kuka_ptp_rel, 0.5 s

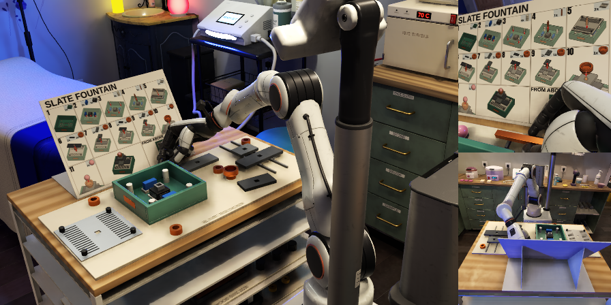R joints 22 30 88 49 60 -60, 754 -41 30, 4 67 -74, 100 -5 1, 3, tips 21 48 176, 22 83 179, 9 62 105, -14 57 94, -31 55 85. Torso joints 350. Base. Camera -448 727 740, 68 -59 -43, -67 -74 -5

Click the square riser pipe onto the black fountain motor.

PTP_REL {A1 -0.10, A2 -0.35, A3 -0.23, A4 -0.47, A5 0.20, A6 0.66}
GRIP(0.0)
SET_thumb({thumb_x 1.2, thumb_y 9.2, thumb_z -2.7})
SET_index({index_x 2.9, index_y -12.8, index_z -3.4})
SET_middle({middle_x 0.3, middle_y -0.2, middle_z -2.5})
SET_ring({ring_x 0.1, ring_y 0.5, ring_z -2.6})
SET_little({little_x 0.2, little_y 1.3, little_z -2.5})
